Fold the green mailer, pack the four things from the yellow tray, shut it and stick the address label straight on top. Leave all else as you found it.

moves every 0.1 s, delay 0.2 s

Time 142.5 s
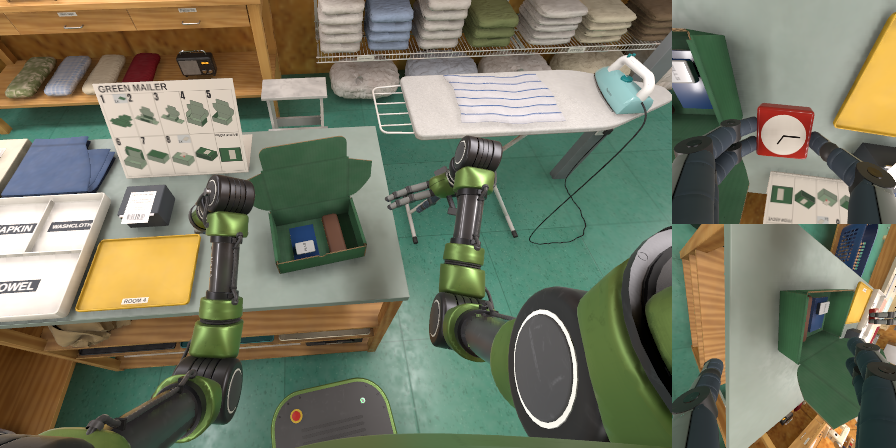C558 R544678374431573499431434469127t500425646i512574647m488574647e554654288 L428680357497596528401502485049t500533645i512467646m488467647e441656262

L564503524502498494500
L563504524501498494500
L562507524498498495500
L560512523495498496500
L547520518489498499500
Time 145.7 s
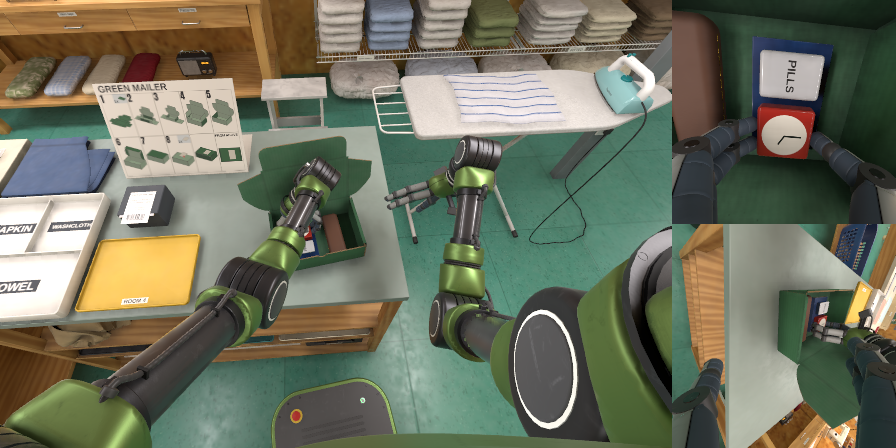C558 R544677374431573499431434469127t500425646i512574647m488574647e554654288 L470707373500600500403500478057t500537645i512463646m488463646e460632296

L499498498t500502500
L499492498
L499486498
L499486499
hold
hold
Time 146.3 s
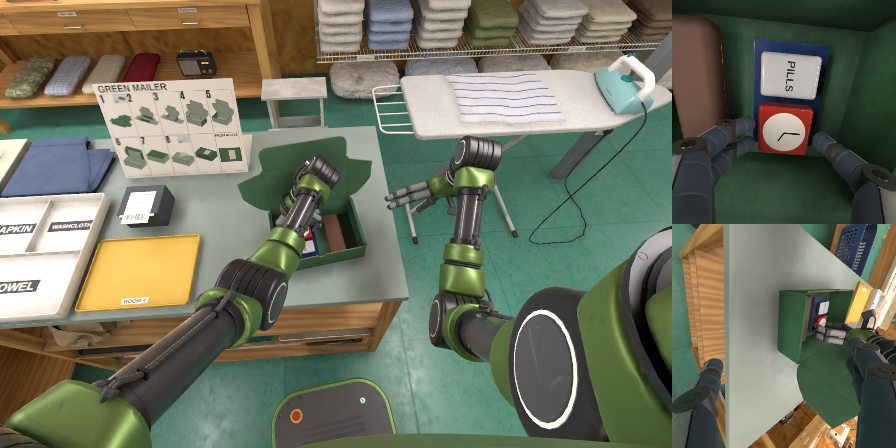C558 R544677374431573499431434469127t500424646i512574647m488574647e554654288 L470704373500600501403500478060t500539645i512462646m488462646e460633295

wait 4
L499499498
hold
hold
hold
R499498498 L499497498
R499492498e500492501 L499491498e500491502
R500483498e500484501 L499483499e500482502
R500474499e500476503 L499474499e500474503
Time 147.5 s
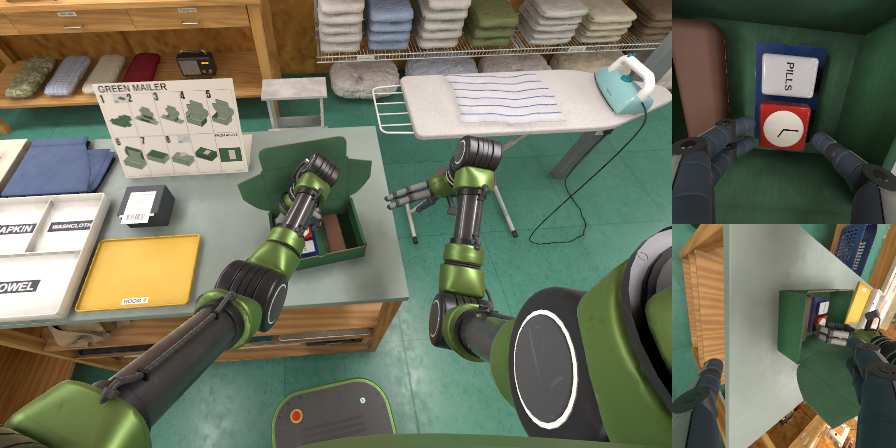C558 R544677374431573499431434469127t500424646i512574647m488574647e554654288 L470703373500600500402500478060t500539645i512462646m488462646e460634295

R500467499e501472504 L499467498e500472502
R499466499e500471504 L499466498e500471502
R499468499e500471503 L499469498e500470502
R499471499e500471502 L499471499e500469503
R499471499e500471502 L499471499e500469503
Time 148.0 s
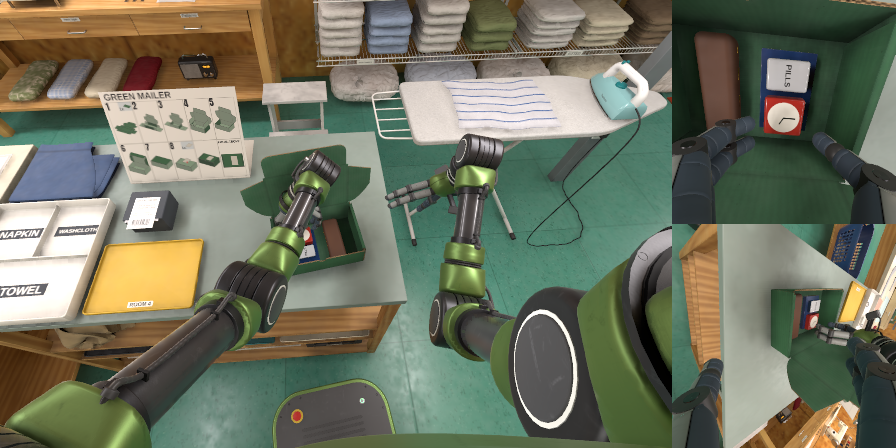C558 R544676374431573500431434469127t500425646i512574647m488574647e554653289 L470701373500600500403500478060t500539645i512462646m488462646e460634295

R499471499e500471502 L499471499e500469503
R499472498e500471501 L499473498e500469503
R499478498e500472499 L499478498e501469503
R499486498 L499486498
hold
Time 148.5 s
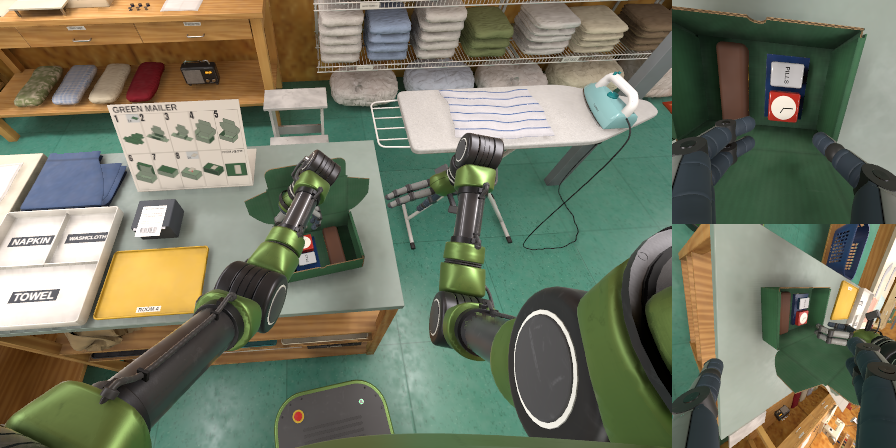C558 R544676374431573499431434469127t500425646i512574647m488574647e554653289 L470701373500600500403500478060t500539645i512462646m488462646e460634295

hold
hold
R491495498500511503500t500504500i500497500m500496500 L488492492503500496500t500503500i500497500m500497500
R482492496499523507500t500512500i500488500m500488500 L478485483506500491500t500512500i500488500m500488500
R474490494499533511500 L465483473509500489500t500519500i500481500m500481500
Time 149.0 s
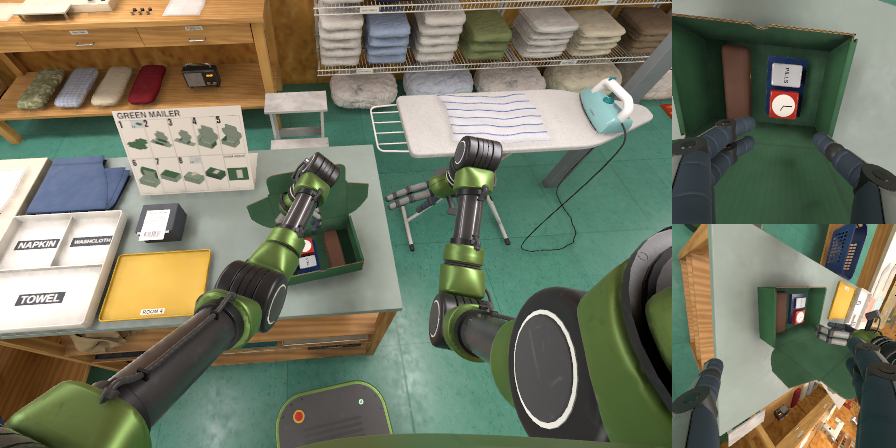C558 R544677374431572500431434470127t500425646i512574647m488574647e554654288 L470703373500600501402500478061t500539645i512462646m488462646e459635294

R468488492499540514500t500510499i500489499m500489499 L456487468510501489500
R465487492499543515500t500501500i500500499m500499500 L450500466510501491500t500509500i500491500m500491500
R463487493498546516500t500509501i500493501m500493501 L450515469509501492500
R461487494498547516500t500504500i500497500m500497500 L452528472509501493500
R457487495498547516500t500508501i500492501m500492501 L455535475511501493500
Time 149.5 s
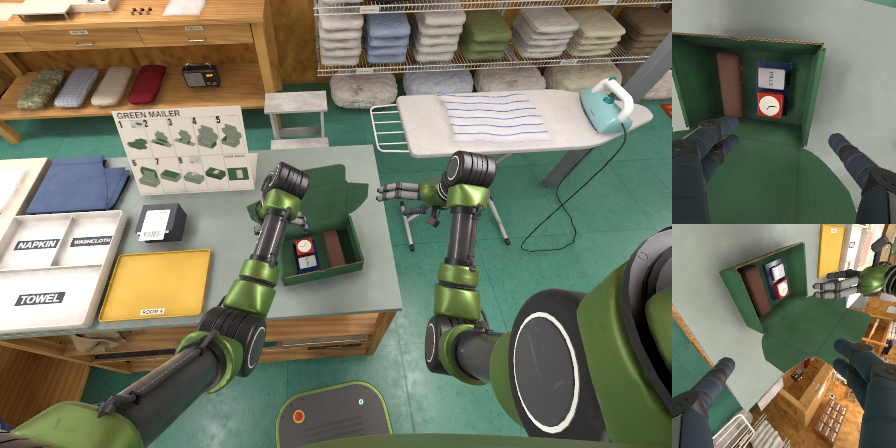C558 R533673373429561534436423504107t500437646i512561646m488561647e550658273 L455699363514598512403516480098t500558645i512443647m488443647e446651273

R450487497499545516500t500498499i500500499m500500499 L462539479511501494500
R440487498499541515500t500504500i500496500m500497500 L474540486509501496500
R433488502499533512500t500498499i500502500m500502500 L486537492
R429491507499521508500i500502500m500502500 L494532497
R430496517 L498525499
